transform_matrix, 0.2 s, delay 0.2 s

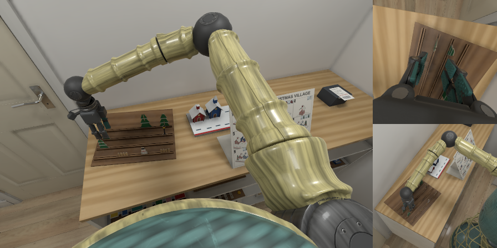R 723 116 139, 0 0 -100, 96 -27 0, 45. Base. Head -24 49. Camera 122 -31 741, 61 -26 -75, -40 -92 0
matrix: 0.274 0.962 -0.004 0.723 0.962 -0.274 -0.003 0.116 -0.004 -0.003 -1.000 0.139; gripper: 0.045
base: 0.000 0.000 0.000
head: -0.411 0.847

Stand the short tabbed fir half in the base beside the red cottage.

matrix: 0.301 0.954 0.006 0.724 0.954 -0.301 0.003 0.149 0.005 0.005 -1.000 0.122
